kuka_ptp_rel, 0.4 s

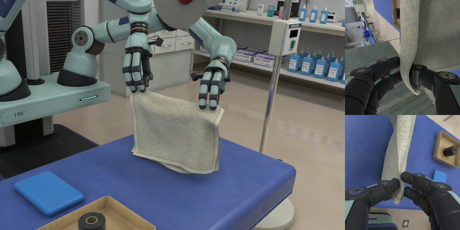R joints -45 42 -2 92 -72 79 121, 592 41 232, 40 -33 -86, 16 -89 42, 1, tips 0 -15 175, 15 6 178, -15 11 177. L joints 22 57 38 66 5 45 -104, 846 76 229, 43 -80 -42, -8 43 -90, 2, tips 0 15 177, 15 -11 179, -15 -8 178. Torso joints 153. Camera 1395 -731 569, -60 71 -36, 74 66 7

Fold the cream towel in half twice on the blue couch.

R: PTP_REL {A1 3.89, A2 -8.21, A3 -1.27, A4 5.44, A5 0.72, A6 -3.07, A7 -4.05}
R: GRIP(0.0)
L: PTP_REL {A1 -5.84, A2 0.79, A3 0.40, A4 -0.73, A5 1.90, A6 -5.79, A7 4.81}
L: GRIP(0.0)
